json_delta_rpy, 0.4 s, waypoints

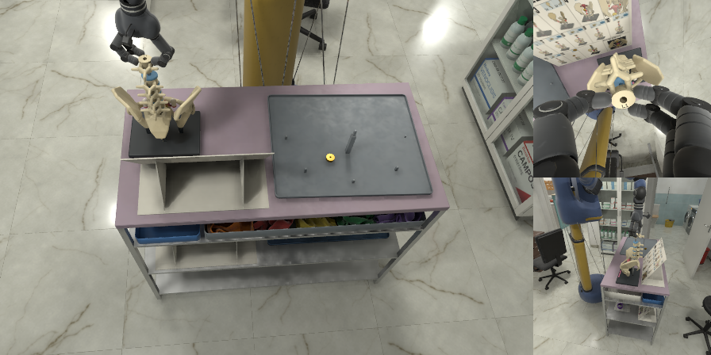R 175 -825 1260, -2 1 -100, -83 -56 1, 27, tips 0 -26 159, 15 25 160, -15 20 160. Base. Camera 1012 -1221 2159, -34 38 -86, 67 74 6

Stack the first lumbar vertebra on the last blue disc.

{"arm": {"position": {"x": 2.4, "y": 0.4, "z": 0.1}, "grip": 0.08, "thumb": {"thumb_x": 0.0, "thumb_y": 4.5, "thumb_z": -1.6}, "index": {"index_x": 0.0, "index_y": -5.7, "index_z": -1.9}, "middle": {"middle_x": 0.0, "middle_y": -2.9, "middle_z": -1.9}}}
